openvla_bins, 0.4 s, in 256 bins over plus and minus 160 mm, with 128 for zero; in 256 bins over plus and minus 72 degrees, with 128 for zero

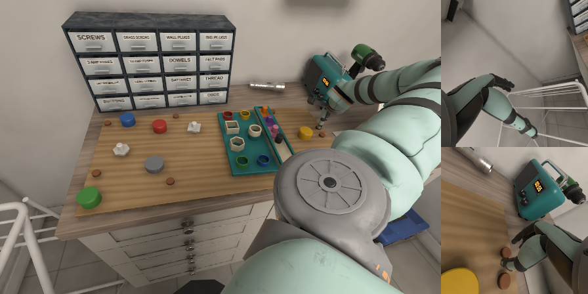R 386 -91 769, -7 70 71, 53 -58 62, 22, tips 12 16 104, 13 63 105, 5 36 63. L -478 37 84, -7 70 71, 78 49 -39, 81, tips 13 10 103, 18 -89 104, 3 -90 105. Base. Head -52 42. Camera 491, 7 -70 -71

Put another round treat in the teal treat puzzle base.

127 134 134 128 128 128 40 128 132 128 128 122 128 128 128 128 128 128 128 128 128 128 255 128 128 128 128 128 128 128 128 128 128 128 128 128 128
